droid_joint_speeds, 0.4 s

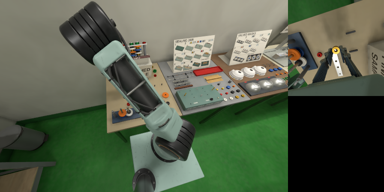R joints -44 43 -30 101 30 44 89, 496 186 89, 0 0 -100, 100 0 0, 29. Torso joints 380. Base. Camera -11 119 704, 54 -13 -83, -23 -97 0

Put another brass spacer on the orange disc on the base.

[-0.49, -0.56, -0.16, 0.68, -0.18, -0.16, 0.28, 0.87, 0.000, 0.000, 0.000, 0.000]
